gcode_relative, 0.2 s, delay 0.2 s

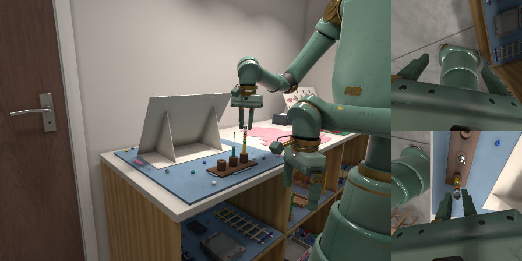R 387 -208 963, -1 -1 -100, 85 -53 0, 22. L 334 99 848, 0 0 -100, 0 -100 0, 110. Base. Camera 657 617 1142, -9 -97 -23, -100 10 0

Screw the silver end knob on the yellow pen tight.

T1 G91 G1 X0.3 Y-0.2 Z0.5 A0.0 B0.0 C13.3 S21.8
